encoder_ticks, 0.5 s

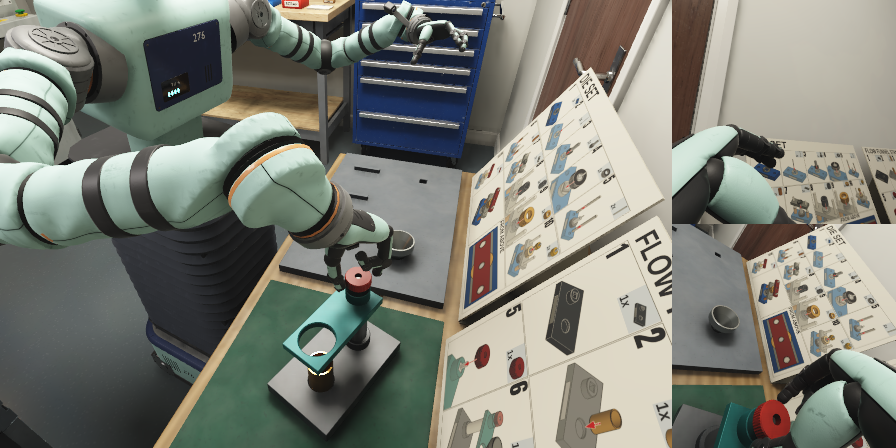R joints 71 63 -44 77 121 -81 -6, 612 -262 152, 0 -1 -100, 59 81 -1, 24, tips 12 14 105, 13 64 105, 6 37 61. L joints 17 57 15 109 119 -48 30, 520 299 251, 25 -89 -39, -90 -7 -42, 81, tips 13 10 103, 18 -89 104, 3 -89 105. Torso joints 207. Camera 740 -554 492, -37 68 -63, 88 47 -1
2859,2768,1544,2928,3428,1121,1979,24,12,14,105,13,64,105,6,37,61,2243,2699,2219,3289,3403,1496,2392,81,13,10,103,18,-89,104,3,-89,105,207

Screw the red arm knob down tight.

2985,2590,1548,2536,3751,645,1568,23,12,14,105,13,63,105,6,36,63,2241,2700,2220,3292,3403,1497,2393,81,13,10,103,18,-89,104,3,-89,105,207
